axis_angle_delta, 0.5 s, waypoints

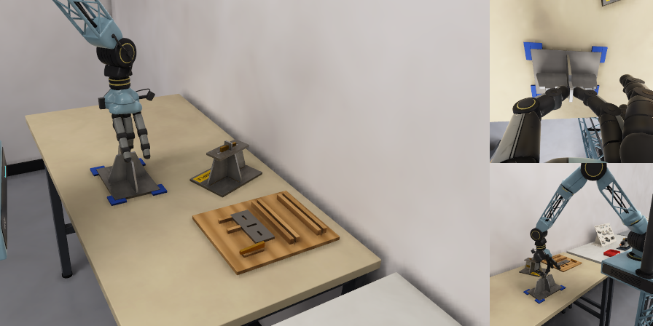R 488 417 950, 1 -10 -99, 13 -99 10, 5, tips 0 -16 175, 30 95 176, 0 12 178, -30 108 170. Camera 269 -901 1614, 37 79 -48, 92 -39 6

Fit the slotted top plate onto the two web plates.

position: 0.1 0.0 1.5; gripper: 1.7; thumb: 0.0 -0.5 0.2; index: 0.0 2.8 -1.8; middle: 0.0 0.7 0.0; ring: 0.0 1.2 -0.9
